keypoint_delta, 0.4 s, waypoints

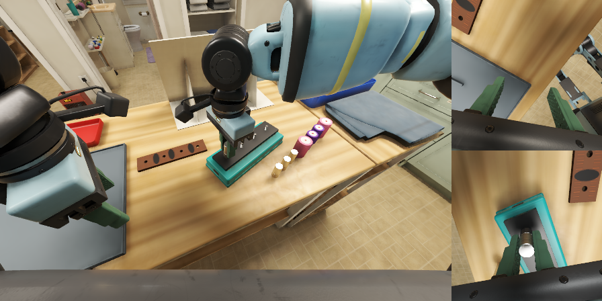R 5 294 245, 0 100 0, -53 0 85, 19. L -184 237 91, 0 100 0, 66 0 -75, 66. Base. Head 0 51. Camera 382, 0 77 63, 100 0 0

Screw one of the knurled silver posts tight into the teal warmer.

R499503500493500504506500497 L499500500 B500500500
